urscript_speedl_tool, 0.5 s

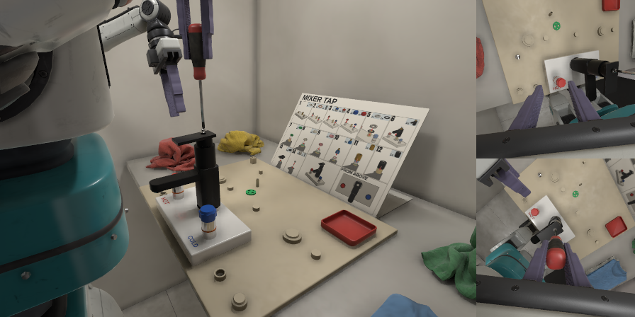R -78 -16 534, 0 100 -1, 98 0 -22, 29. L -168 121 678, 18 94 -29, 49 -34 -80, 50. Base. Camera 382, -1 36 93, 100 2 0

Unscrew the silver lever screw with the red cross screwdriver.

speedl(in_tool([-0.002, -0.001, -0.004, 0.00, 0.00, 0.00]), a=5) # right
rq_move(254) # right
speedl(in_tool([0.000, 0.000, 0.000, 0.00, 0.00, 0.00]), a=5) # left
rq_move(155) # left
set_base([0.000, 0.000, 0.000])
